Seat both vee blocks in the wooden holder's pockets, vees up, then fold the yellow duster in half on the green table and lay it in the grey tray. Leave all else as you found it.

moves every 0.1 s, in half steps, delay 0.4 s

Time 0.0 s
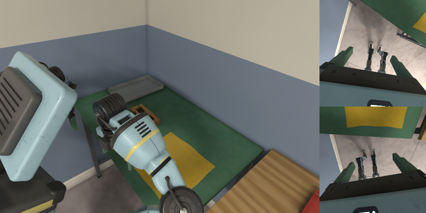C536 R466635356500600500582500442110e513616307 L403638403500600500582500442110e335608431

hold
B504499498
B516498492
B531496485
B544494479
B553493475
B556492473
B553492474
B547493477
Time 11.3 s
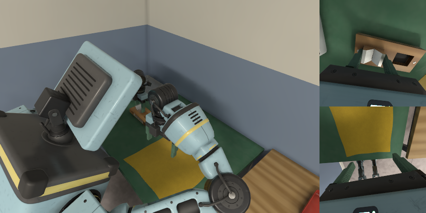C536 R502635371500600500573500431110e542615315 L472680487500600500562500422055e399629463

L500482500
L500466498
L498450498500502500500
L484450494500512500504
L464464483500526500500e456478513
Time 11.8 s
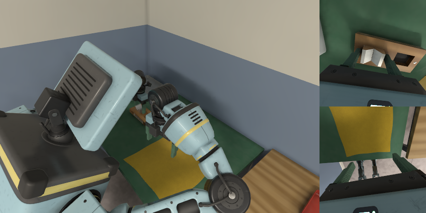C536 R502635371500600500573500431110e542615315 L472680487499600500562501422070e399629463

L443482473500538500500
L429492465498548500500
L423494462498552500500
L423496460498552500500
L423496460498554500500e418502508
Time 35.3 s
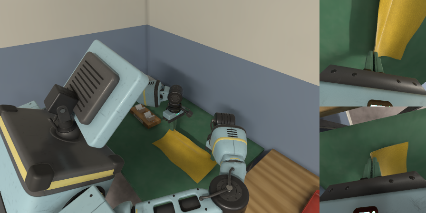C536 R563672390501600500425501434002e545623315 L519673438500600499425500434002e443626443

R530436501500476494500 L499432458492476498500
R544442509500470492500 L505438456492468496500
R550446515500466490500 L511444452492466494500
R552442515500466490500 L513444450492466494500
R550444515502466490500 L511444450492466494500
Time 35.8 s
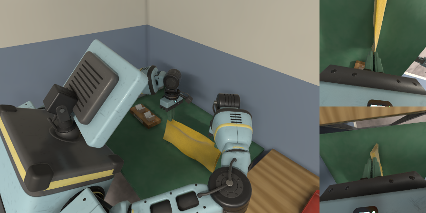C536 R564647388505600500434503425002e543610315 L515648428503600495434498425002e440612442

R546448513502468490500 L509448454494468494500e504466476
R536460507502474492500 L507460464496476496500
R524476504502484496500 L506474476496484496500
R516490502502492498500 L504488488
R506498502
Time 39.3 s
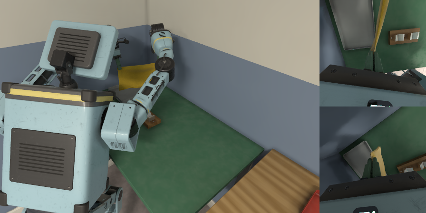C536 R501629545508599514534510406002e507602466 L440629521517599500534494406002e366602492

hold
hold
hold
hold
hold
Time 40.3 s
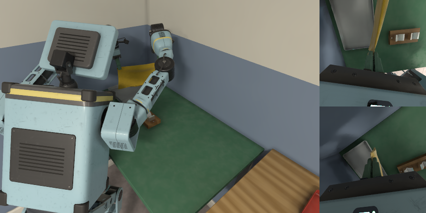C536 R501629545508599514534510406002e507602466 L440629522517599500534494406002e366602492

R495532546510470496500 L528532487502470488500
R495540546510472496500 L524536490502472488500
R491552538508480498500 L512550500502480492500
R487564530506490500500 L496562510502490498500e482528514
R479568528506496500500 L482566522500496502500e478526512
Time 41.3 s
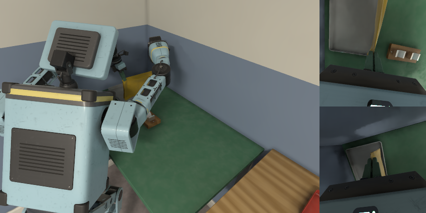C536 R496650562506596527561518423002e503613472 L445650522525596509560491421002e359611497

R463556551522498506500 L463558549498500510500
R465556551522500508500 L461558549498500510500
R465554551522500508500 L463558547496500510500e504522500
R467550547522498506500 L465556543496500510500
R473546535518498504500 L471550535498500508500
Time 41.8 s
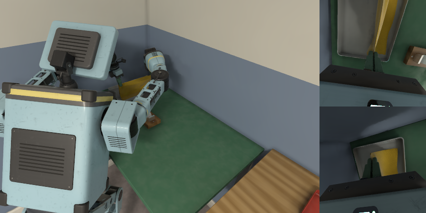C536 R486666575501590544561535429002e502623475 L435666534518598505560494421002e356621499

R478542522512500502500 L479542524
R486530514 L488528514
R492518508 L496518506500500502500
R500510502500500500500
R502506500
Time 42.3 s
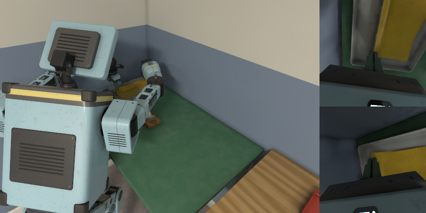C536 R477680587495580559560550437002e496633478 L426682546510599503561496421002e358628500

L500500500
hold
R500506500500500500515 L500500502500498500514
R498502502500500500510 L498496504500500500510
R496498504498500500515 L496490506500500500517
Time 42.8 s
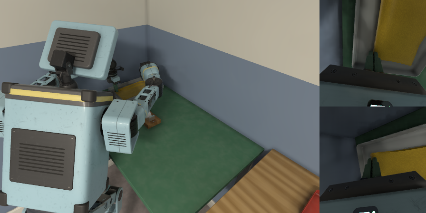C536 R476683588495579561559551438002e494636479 L425685547509600503560497420002e358631500

R494496506 L494488506
R494492506 L494488506
R498476504 L498474506
R498454500500500500511 L502454504500500500511
R494438490 L506438498
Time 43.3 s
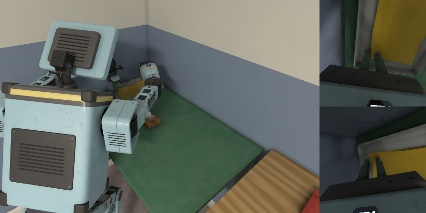C536 R475682589495579561559552438024e493636480 L424683548509600503561497421023e358630500

R488428480500500500525 L506428492500500500525e508460494
R479430466 L508432490e508458494
R471438457500500500527 L512442488500500500527
R473458461 L510460488
R479476472 L508474492
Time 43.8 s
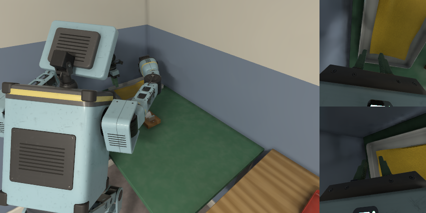C536 R473669588495579561559551438049e494629479 L425670548509600503561497421049e359623499

R488490488 L502488498
L500496500
hold
hold
hold
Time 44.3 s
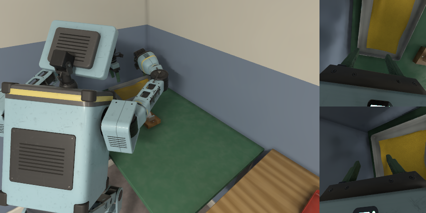C536 R467659579495579561559551438076e501623476 L427660546509600503561497421076e361618498

hold
hold
hold
hold
hold
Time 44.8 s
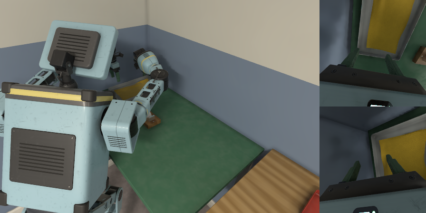C536 R467659579495579561559551438076e501622475 L427660546509600503561497421076e362617498

hold
hold
hold
hold
hold
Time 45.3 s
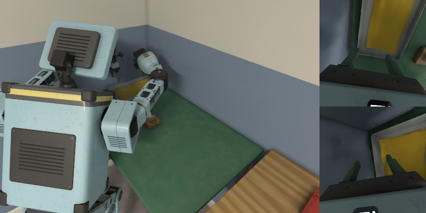C536 R467659579495579561559551438076e501622475 L427660546509600503561497421076e362617498

done
